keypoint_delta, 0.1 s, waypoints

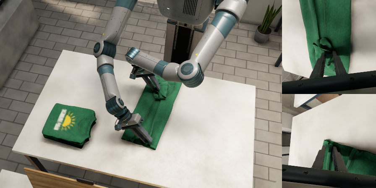R 38 1373 625, 61 72 -35, -70 69 19, 24. L 88 1366 945, 47 87 -14, -83 49 26, 26. Base. Camera 1405, 0 84 55, 100 0 0

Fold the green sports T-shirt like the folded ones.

R490493503500500499500500499 L494492502497501502497502502 B500500500
